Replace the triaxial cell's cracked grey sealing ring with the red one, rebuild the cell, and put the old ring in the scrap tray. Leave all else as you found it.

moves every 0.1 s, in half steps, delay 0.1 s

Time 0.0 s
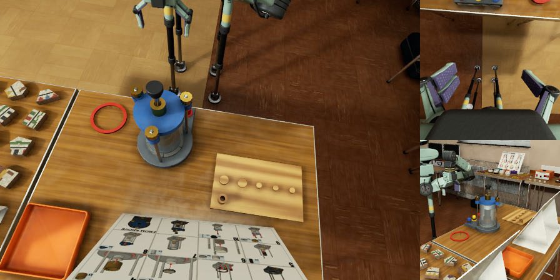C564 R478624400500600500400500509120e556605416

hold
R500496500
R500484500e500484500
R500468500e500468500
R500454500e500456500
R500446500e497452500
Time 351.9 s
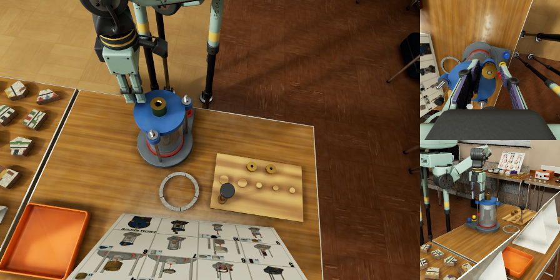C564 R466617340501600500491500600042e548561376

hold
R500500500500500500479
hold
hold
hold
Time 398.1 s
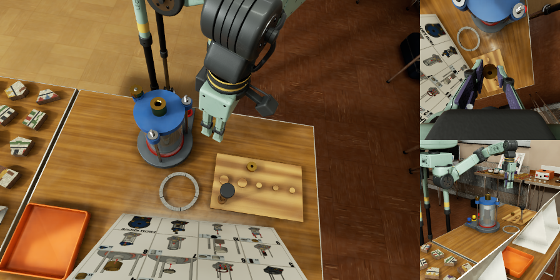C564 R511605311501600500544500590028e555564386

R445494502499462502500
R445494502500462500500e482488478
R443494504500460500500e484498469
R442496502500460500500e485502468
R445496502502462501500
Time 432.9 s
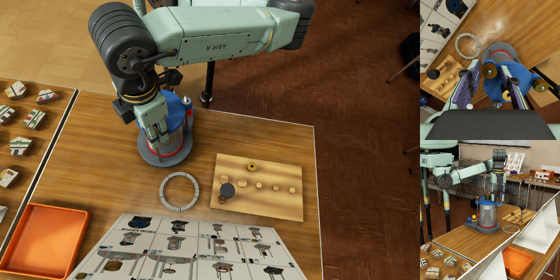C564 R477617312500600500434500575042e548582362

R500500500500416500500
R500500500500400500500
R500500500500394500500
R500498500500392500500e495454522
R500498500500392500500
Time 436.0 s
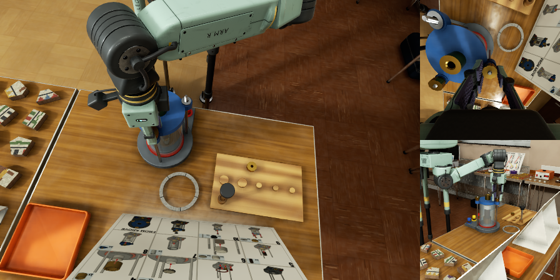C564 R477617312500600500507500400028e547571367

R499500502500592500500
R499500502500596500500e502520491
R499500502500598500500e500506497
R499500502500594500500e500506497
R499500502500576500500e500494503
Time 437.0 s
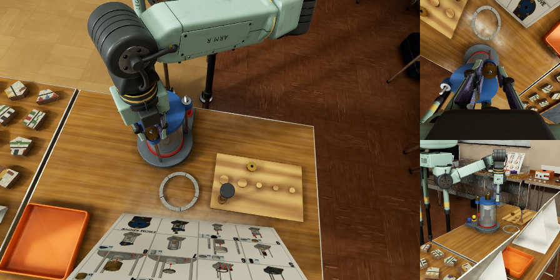C564 R477617312500600500411500454028e548576365

hold
hold
R500500500
hold
hold
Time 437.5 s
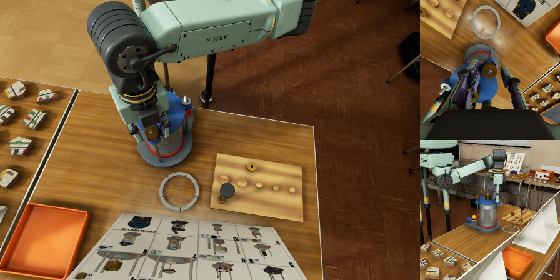C564 R477617312500600500411500455044e548576365

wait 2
R500490500500486500500
R500478500500472500505
R500464500500468500500
R503456500500468500500
R518454499500468500500
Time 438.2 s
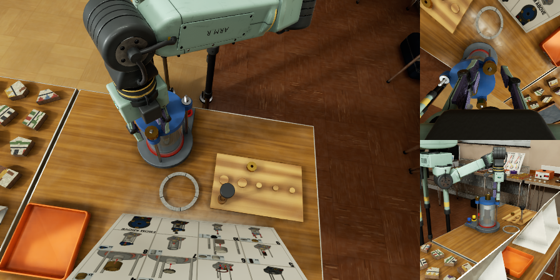C564 R477614312500600500417500444045e547573366

R538460497500468500497
R567476497500466500500
R587494497500468500500
R597502497500468500500
R598504499500468500500e532504553
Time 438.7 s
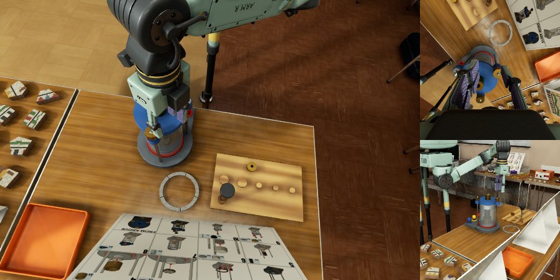C564 R487605312500600500437500422046e551569374

R601506498501468498500
R598508496501468498500
R598512496500468500500
R591520498500468500500
R579536497498468499500
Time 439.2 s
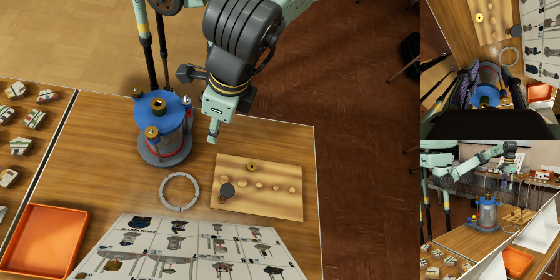C564 R516607311500600500465500406046e559571386

R571556495500468497500
R565568495501468498500
R562572496500468500500
R564578497498466499500
R562578499498466499500
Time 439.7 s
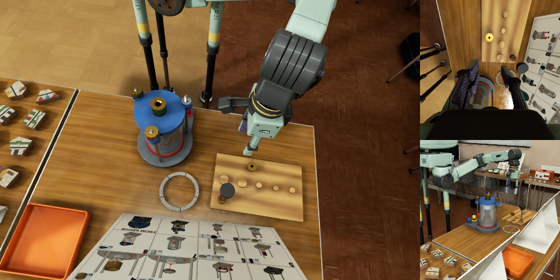C564 R534621310500600500494500400046e564578393

R550580499500468500500
R538586497500468500500
R520584498498468499500
R504578501498468499500
R499568502500468500500
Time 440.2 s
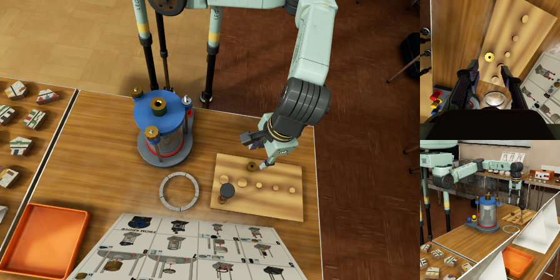C564 R546641309500600500521500402046e567588397

R499556502500472500500
R498544499500482500500
R498530499498492499500
R498520499
R500514503500500500500
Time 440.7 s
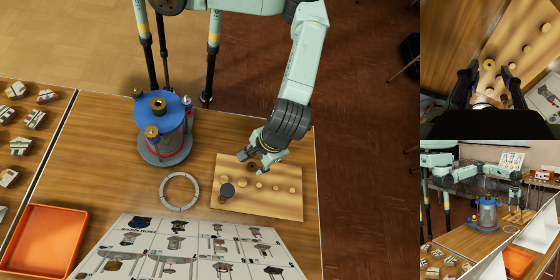C564 R546657309500600500543500410046e568593397

R500508503
hold
hold
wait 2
R498508499500500500503
R498516499500500500496
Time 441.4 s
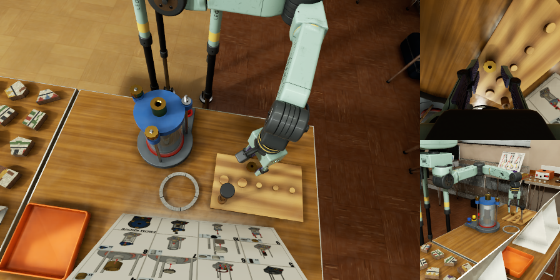C564 R546659310500600500543500410046e569594397

R497522500
R499522502500500500493
R502522501
R502518501
R500510500
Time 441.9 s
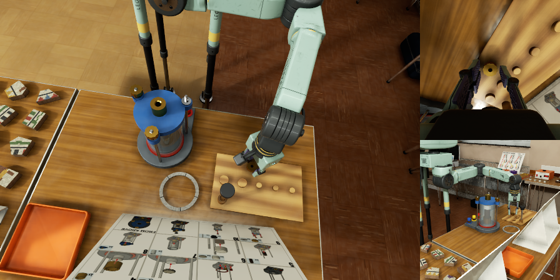C564 R545664310500600500543500410041e569597397

R500504500
hold
R500500500500500500480
hold
hold
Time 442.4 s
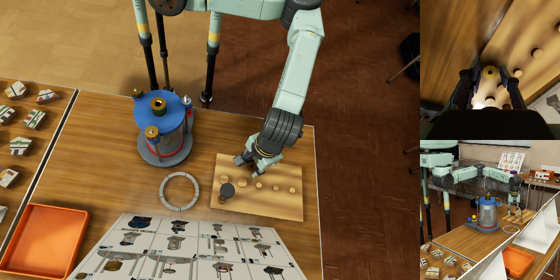C564 R546665310500600500543500410040e569597397

hold
hold
hold
hold
R500500500500500500490
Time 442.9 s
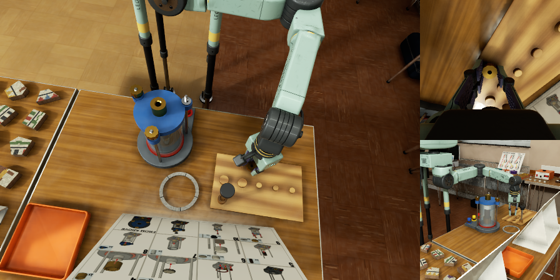C564 R545665310500600500543500410028e569597397

hold
hold
hold
hold
R500490500500484500500
R500478500500468500500
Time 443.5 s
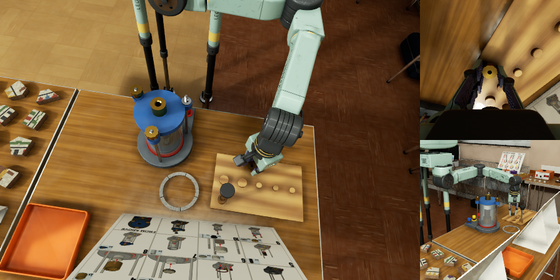C564 R545665310500600500544500410028e569597397

R500464500500462500500
R502456501500462500500
R502452501500462500500
R500454500500462500500
R500454500500460500500
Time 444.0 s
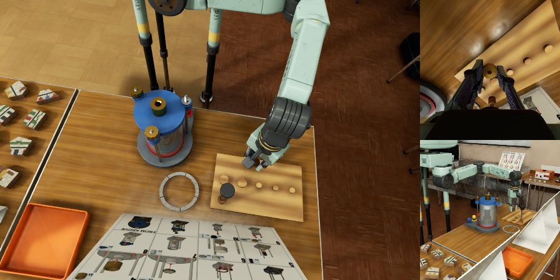C564 R546656310500600500569500428028e568592398

R500456500500460500500
R502458501500462500500
R503458500500462500500
R500456500500462500500
R496454499500460500500
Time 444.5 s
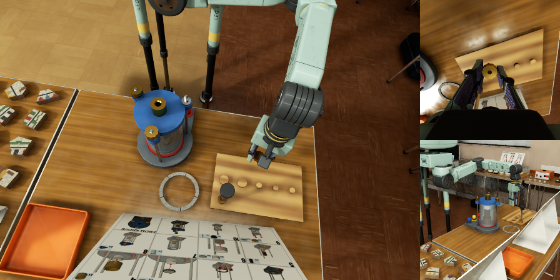C564 R546644310500600500591500459028e567585398

R490456503500462500500
R488456503500460500500
R485458506500462500500
R481460508502462501500
R477464510502462501500
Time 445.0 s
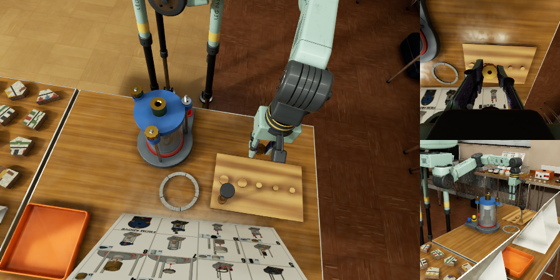C564 R543632311501600500600499493028e565577399

R474464510500460500500
R474464510500462500500e498490503
R476462511500462500500e500500503
R474464513500460500500
R474466513500460500500
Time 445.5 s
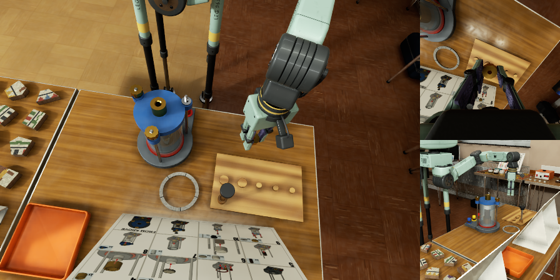C564 R537624313500600500597500525028e563572399

R473466512502462501500e497492500
R474464510502462501500e501500496
R474464510500462500500e498498496
R473462512500460500500e499500494
R473464512500460500500
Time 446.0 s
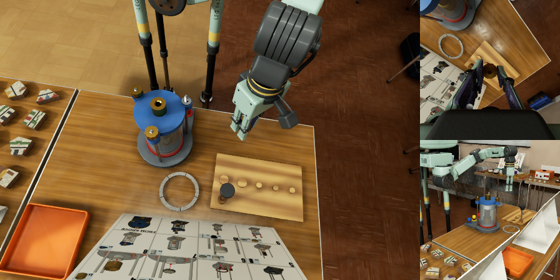C564 R530614316500600500582500557028e562569400

R473468512502462501500e496498492
R472474513502462501500e499506492
R472478516500462500500e500500497
R469482519500462500500e497494500
R467486522500462500500e501500498
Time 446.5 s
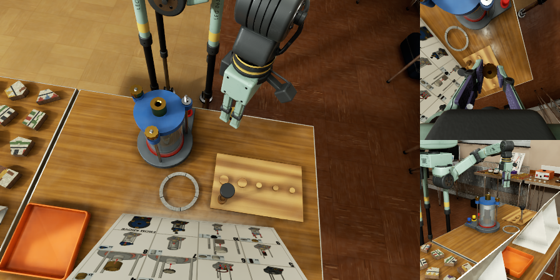C564 R522606320501600499554500584028e561568398

R463492521502460501500
R463494521502460501500e498496499
R463496521500462500500e500504497
R461494523500462500500e499504494
R461494523500462500500e499500494
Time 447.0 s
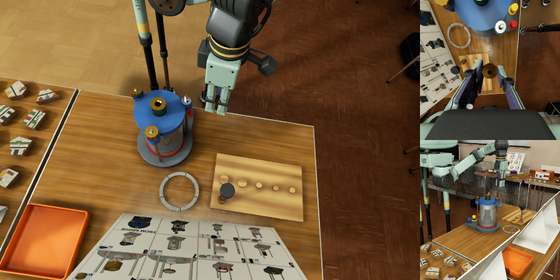C564 R513604326501600499522500598028e561568398

R461494523502460501500
R461496523502460501500e496492499
R463494524500462500500e498500493
R460494525499462502500e499504492
R461494523500460503500e496496492
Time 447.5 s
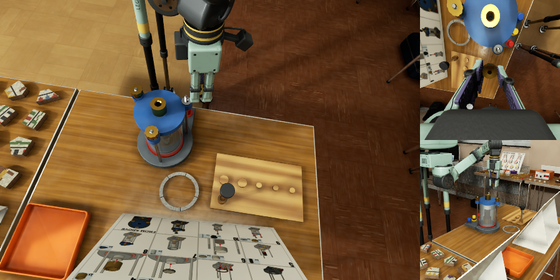C564 R503603332501600500486501599028e560567397

R465496521502460501500e496496492
R474498517500464500500e499502489
R485504509500478500500
R495508503
hold
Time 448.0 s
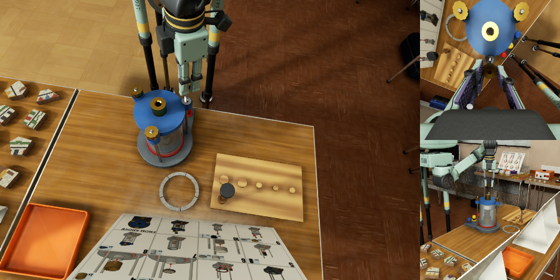C564 R496603337500600500459501591028e560566395

R500502500500500500500
hold
hold
R500500500
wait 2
R500508500
R502518501
R502524501e507518498
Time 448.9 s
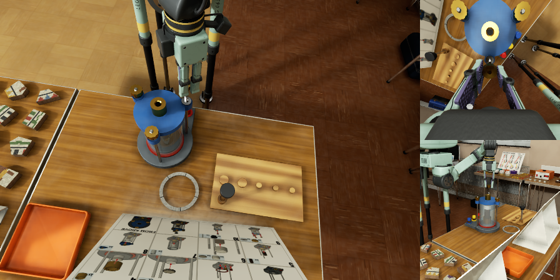C564 R496604337500600500459500591028e560567395

R500524500
R500524497
R501520498
R500514500
R500512500
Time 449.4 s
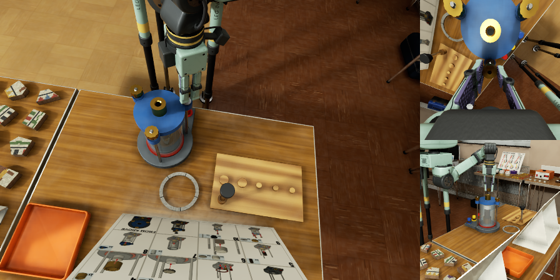C564 R496610336500600500459500591028e561570395

R500512500
R500512500
R500510500
R502510501
R503510500
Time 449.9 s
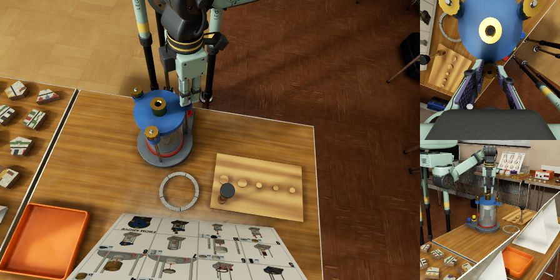C564 R496613336500600500459500591028e562571395

R501510498
R501510498
R500510500
hold
hold
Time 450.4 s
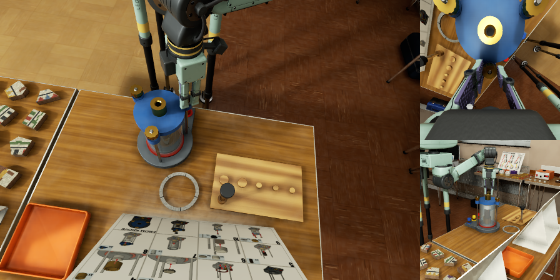C564 R496616337500600500459500591028e562572395

hold
R503502500500522500500e497488508
R502502501500548500500
R500502500498576499500
R500502500500598500500e507536478
R500502500500608500500e504520488
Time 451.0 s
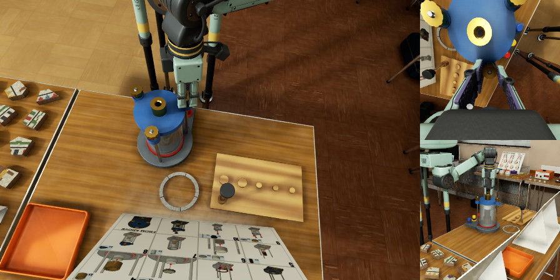C564 R496616336500600500489500599028e563574394

R500502500498612499500e501506498
R500502500500612500500e500502500
R500502500500612500500e499500502
R500502500500612500500e500498503
R502502501500608500500e502508497
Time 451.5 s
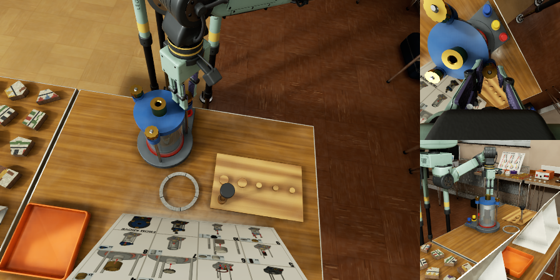C564 R496616336500600500577500564028e563576393

R500502503500612500500e501502498
R500502503501610498500e498494503
R500502503501610498500e500502500
R500502503501610498500e500502500
R500502503501610498500e499492504
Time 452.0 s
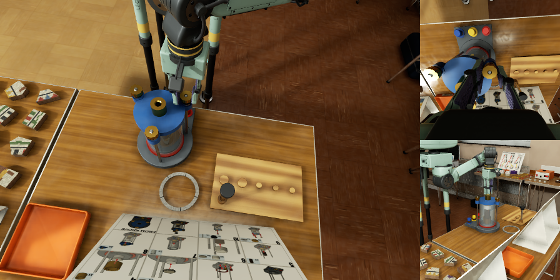C564 R496616336500600500596500471028e563577393

R500502503501610498500e502500501
R500502503501610498500e502500501
R501502506501610498500e501504498
R502502504501610498500e502502501
R502502504501612498500e501494506
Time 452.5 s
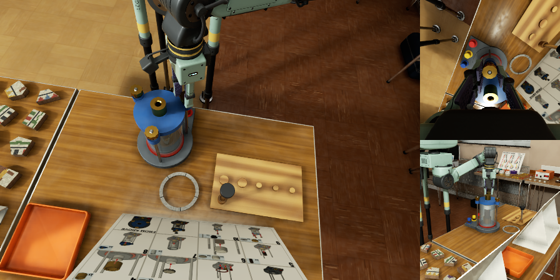C564 R496616336500600500537500407028e563577393

R502502504500612500500e502498501
R502504504500610500500e503502500
R502502504500610497500e500502500
R502502504500610497500e499502502
R502502504501610498500e500500503
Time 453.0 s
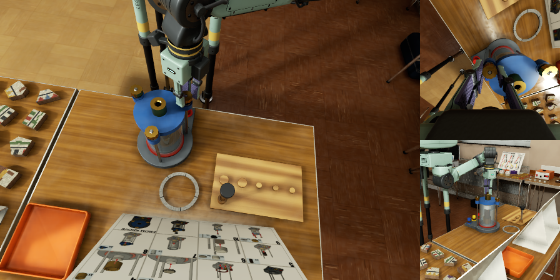C564 R495616336500600500434500425028e563577392

R502502501501612498500e500496503
R502502501501610498500e500496503
R502502501501612498500e500498503
R502502501501610498500e503518490
R502502501501606498500
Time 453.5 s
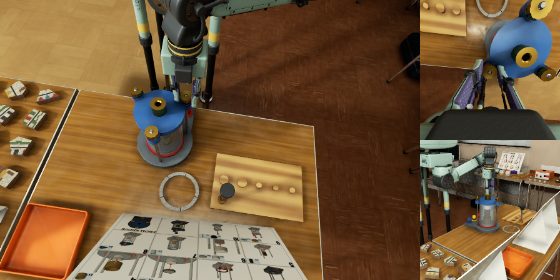C564 R495616337500600499401500514028e563577393

R502502501501588498500
R500502500501566498500e502532478
R500502500498534499500
hold
R500502500500502500500
